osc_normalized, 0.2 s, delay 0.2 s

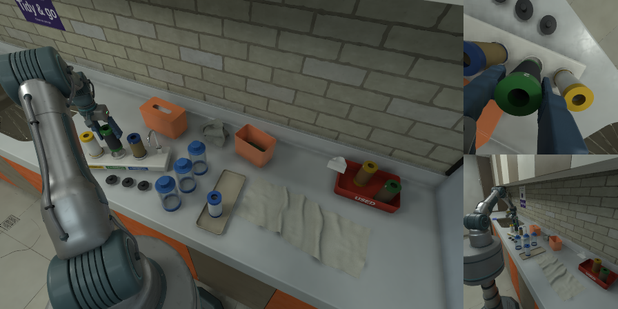R 390 572 162, 0 0 -100, -56 83 0, 58. Base. Camera 49 -263 901, 56 33 -76, 53 -85 1

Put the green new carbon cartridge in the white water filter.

[-0.003, 0.000, -0.001, 0.000, 0.000, 0.000, -0.08, 0.000, 0.000, 0.000]
